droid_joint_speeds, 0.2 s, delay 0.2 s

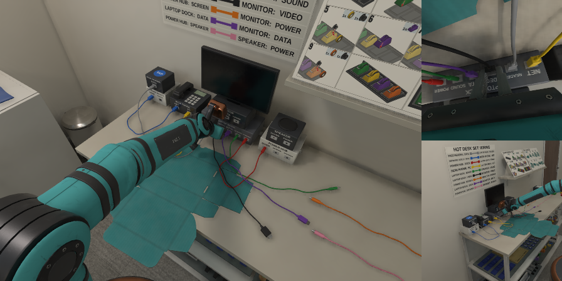R joints -19 5 113 -34 14 40, 801 218 859, 76 11 -64, -14 99 0, 19. Camera 227 -213 1555, 53 43 -73, 65 -76 3

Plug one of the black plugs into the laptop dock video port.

[-0.01, -0.04, 0.03, 0.06, 0.04, -0.05, 1.00]
